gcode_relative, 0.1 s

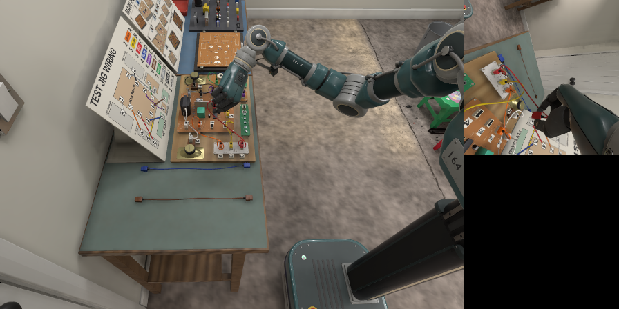R 508 -383 942, 67 1 -74, 0 100 0, 4, tips 13 32 125, 17 57 126, 6 45 62, -11 43 56, -22 42 51. Base. Camera 482 216 1550, -3 -57 -82, -100 2 1

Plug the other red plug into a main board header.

G91 G1 X4.9 Y-5.6 Z-5.1 A0.2 B-0.7 C0.0 S0.0
